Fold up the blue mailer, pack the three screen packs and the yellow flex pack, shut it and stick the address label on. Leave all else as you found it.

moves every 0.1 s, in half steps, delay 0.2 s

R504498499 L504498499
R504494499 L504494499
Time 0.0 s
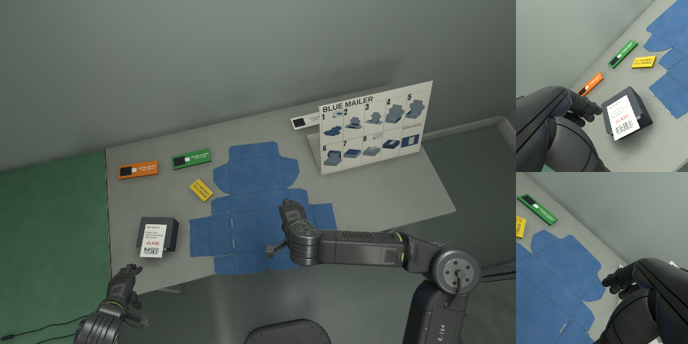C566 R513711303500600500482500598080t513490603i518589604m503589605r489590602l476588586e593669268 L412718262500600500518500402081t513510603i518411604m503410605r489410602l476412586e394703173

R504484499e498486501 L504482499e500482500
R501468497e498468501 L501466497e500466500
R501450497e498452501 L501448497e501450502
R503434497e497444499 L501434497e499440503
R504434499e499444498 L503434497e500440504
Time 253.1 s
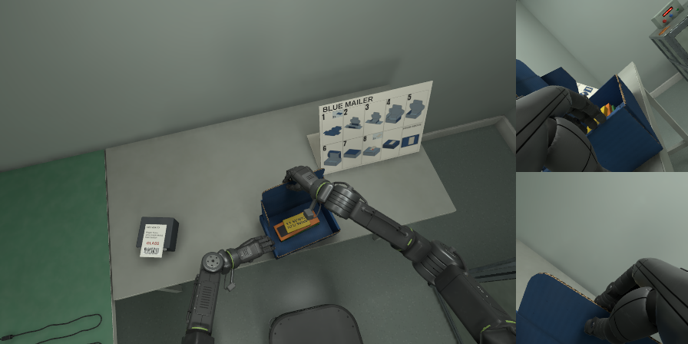C566 R516716335458589514457466584001t513530605i518545606m504543605r490542602l477544592e608705274 L497769293545587521421549464062t512498604i518425605m503423605r489423602l477424591e458710213

Rt502523489i499487494m500495497 Lm500515499
Rt502522490r501496498l500499500 Li500500501
Rm500495497l501498499
Ri499486494 Lm500516500
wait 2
R510504481522502511500 Li499500500
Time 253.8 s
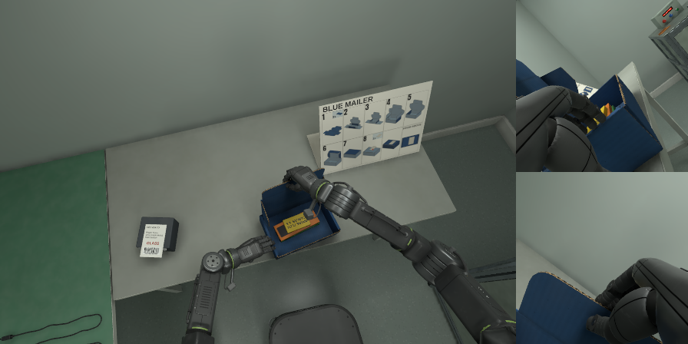C566 R515716335458589514457466584000t513533604i517544605m503543604r490541602l476541592e608705274 L497769293545587521421549464062t512498604i518424605m503423605r489423602l477424591e458710212

R519512460541502522500 Lm501516499
R526524442557502529500
R529536437562500531500 Lm500517499
R526550442562500531500
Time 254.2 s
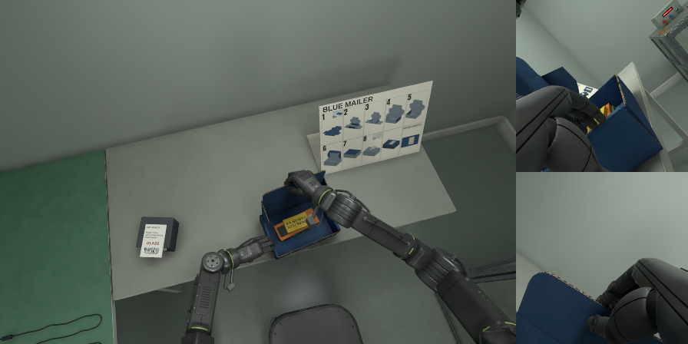C566 R518717330448579533463444574000t513533604i516545605m503543604r490540602l476541592e613712266 L497769293544587521421549464062t512498604i517424605m503423605r489423602l477424591e458710212

R522562448559500530500 Li501500500m501517499
R521576455559500528500
R517588461553502526500
R512580471537502517500
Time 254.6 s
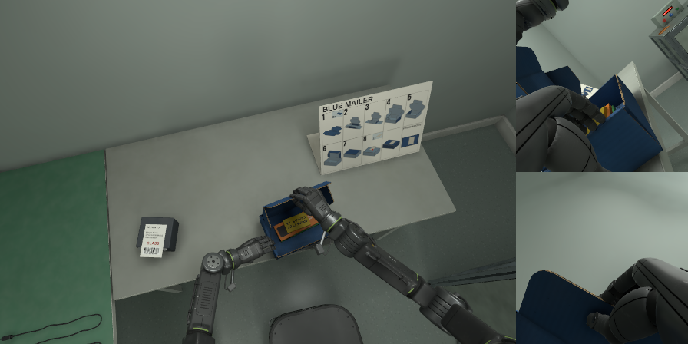C566 R521721323437556554473419552000t515537603i516546606m503545605r489543603l476543592e612725240 L497769293544587521421549464061t512498604i517424605m502424605r489423602l477424591e458710213

hold
Rt502521490i500488495m501493497r501494497l501498499 Lm502516499
L502514499
hold
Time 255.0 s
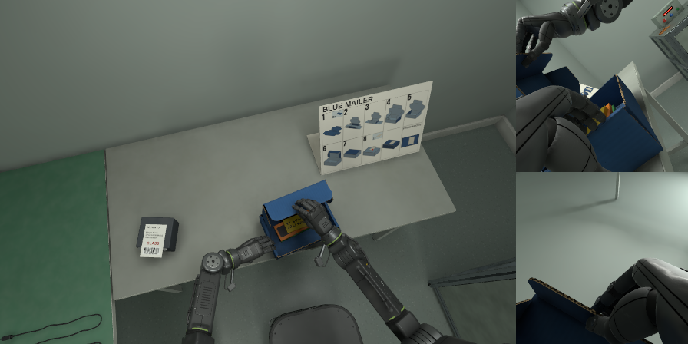C566 R522728319433540563480409537000t513533604i516544605m503546605r489545604l476543592e599727224 L497769293544587521421549464062t512498604i518424605m503424605r489423602l477424591e458710213

hold
Rt501512496i501495498m501496499r501497499l500499500
Rt501500500i501500500m500499500r500499500l500499500
Rt500499500i500501500m500501500r500501500l500501500 Lm502515499
